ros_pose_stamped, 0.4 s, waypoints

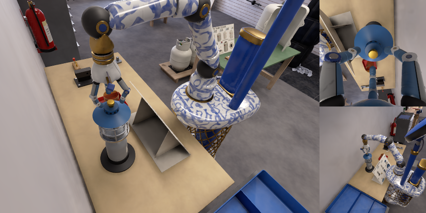R 557 98 412, -2 3 -100, 84 -54 -3, 64, tips 0 -40 146, 34 20 147, -34 20 147. Base. Camera 616 558 839, -35 -61 -71, -91 40 10
pose: {position: {x: 0.5570, y: 0.0985, z: 0.4118}, orientation: {x: -0.877, y: -0.481, z: 0.002, w: 0.015}}
gripper: {position: 0.0637}
thumb: {thumb_x: 0.0000, thumb_y: -0.0404, thumb_z: 0.1463}
index: {index_x: 0.0344, index_y: 0.0196, index_z: 0.1470}
middle: {middle_x: -0.0343, middle_y: 0.0197, middle_z: 0.1467}
base: {forward: 0.0000, left: 0.0000, turn_left: 0.000}

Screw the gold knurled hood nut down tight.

pose: {position: {x: 0.5550, y: 0.0964, z: 0.4476}, orientation: {x: -0.877, y: -0.481, z: 0.003, w: 0.014}}
gripper: {position: 0.0698}
thumb: {thumb_x: 0.0000, thumb_y: -0.0427, thumb_z: 0.1463}
index: {index_x: 0.0375, index_y: 0.0210, index_z: 0.1469}
middle: {middle_x: -0.0374, middle_y: 0.0213, middle_z: 0.1466}
base: {forward: 0.0002, left: 0.0003, turn_left: 0.000}
